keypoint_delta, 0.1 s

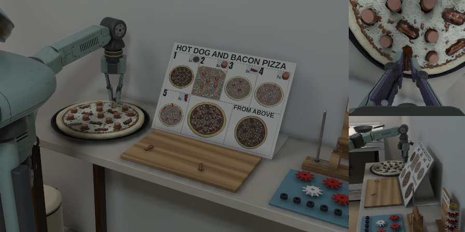R -196 652 1622, 0 100 0, -100 0 2, 13. Camera 711, 1 41 91, 100 -3 0

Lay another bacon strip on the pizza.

R501504499495500501504500501
